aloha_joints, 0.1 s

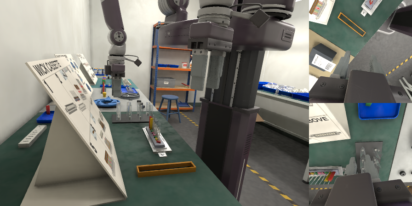R joints 14 38 47 109 -2 -13 2, 287 -242 126, 0 1 -100, -23 -97 -1, 24. L joints 1 0 59 117 -1 3 -85, 267 191 232, 0 0 -100, -100 -8 0, 50. Torso joints 891. Base. Camera 607 459 284, -58 -78 -24, -81 58 6
[0.012, 0.000, 1.037, 2.043, -0.014, 0.060, -1.487, 0.53, 0.239, 0.656, 0.816, 1.897, -0.032, -0.231, 0.027, 0.25, 0.891, 0.000, 0.000, 0.000]

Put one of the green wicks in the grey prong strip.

[0.012, 0.000, 1.037, 2.042, -0.016, 0.061, -1.484, 0.53, 0.297, 0.668, 0.796, 1.867, -0.006, -0.185, -0.221, 0.25, 0.891, 0.000, 0.000, 0.000]
